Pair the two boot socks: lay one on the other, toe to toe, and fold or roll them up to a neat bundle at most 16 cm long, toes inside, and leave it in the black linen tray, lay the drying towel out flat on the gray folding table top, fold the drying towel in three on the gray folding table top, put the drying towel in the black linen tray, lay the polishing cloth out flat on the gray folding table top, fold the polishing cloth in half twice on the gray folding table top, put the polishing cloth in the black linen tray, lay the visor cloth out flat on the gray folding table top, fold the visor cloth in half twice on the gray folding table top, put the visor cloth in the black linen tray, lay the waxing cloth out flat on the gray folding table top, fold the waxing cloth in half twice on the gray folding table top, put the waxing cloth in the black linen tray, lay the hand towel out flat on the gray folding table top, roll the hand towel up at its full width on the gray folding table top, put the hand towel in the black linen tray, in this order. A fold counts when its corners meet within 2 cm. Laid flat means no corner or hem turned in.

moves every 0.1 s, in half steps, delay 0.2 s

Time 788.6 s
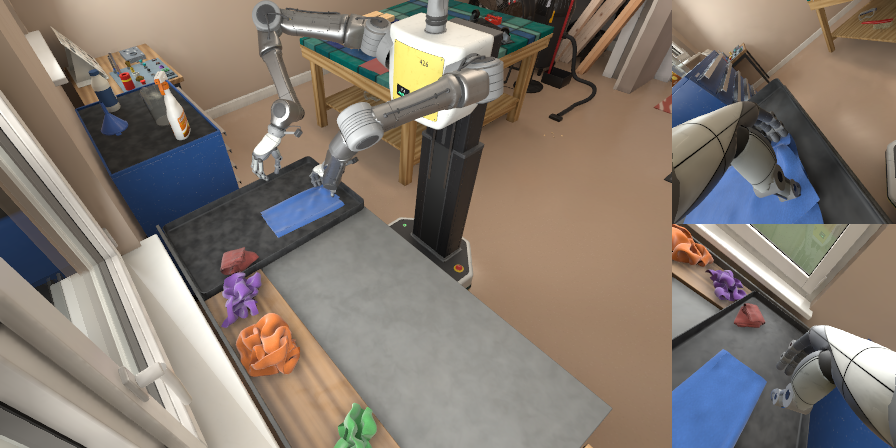C547 R425723529499600503419501441030t515528634i525574635m507574635r489574632e433619615 L473758550498600500558502419073t511494634i525405635m507405635r489404631e507645475

L503504500
hold
L504502501
L503502500
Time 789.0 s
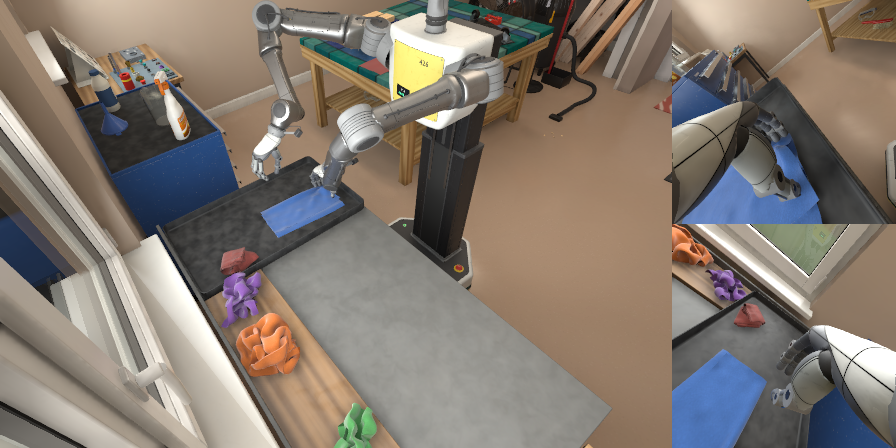C547 R425723529499600503419501441030t515528634i525574635m507574635r489574632e433619615 L473759550498600500558502419073t511494634i525405635m507405635r489404631e507646475

L503502500
Lm499500500
Lr500499500
hold
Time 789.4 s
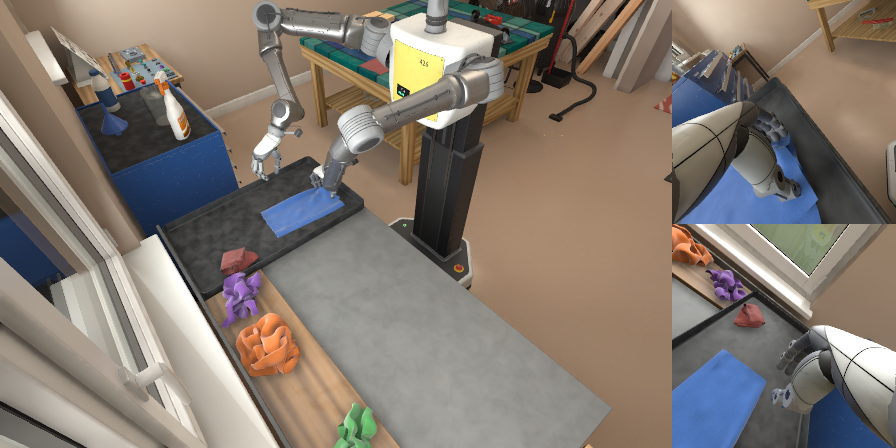C547 R425723529499600503419501441030t515528634i525574635m507574635r489574632e433619615 L473759550498600501558502419073t511494634i525405635m507404635r489404631e507647475

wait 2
L503502500502500501500r500500501
hold
Lm501500500
hold
L503502500m501500501
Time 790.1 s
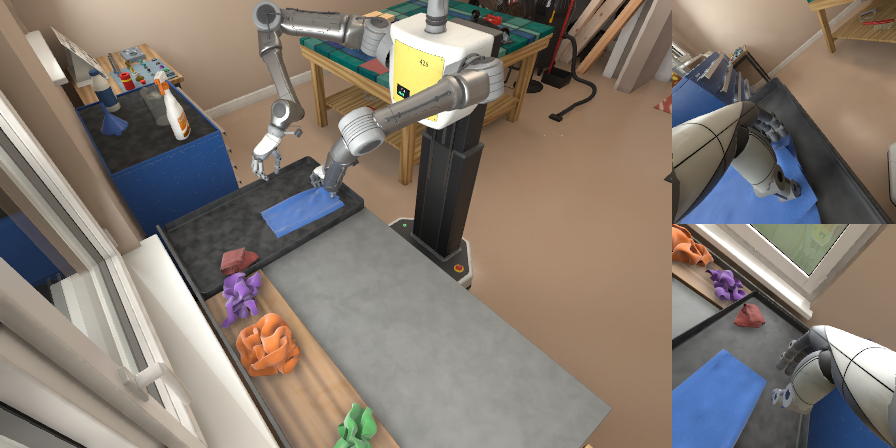C547 R425723529499600503419501441030t515528634i525574635m507574635r489574632e433619615 L472759550497600502558503419073t511494634i525405635m506404635r489403632e508648474

Lm500500501
hold
Lr500500499
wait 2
L503502500500500500500
L504502498502500501500
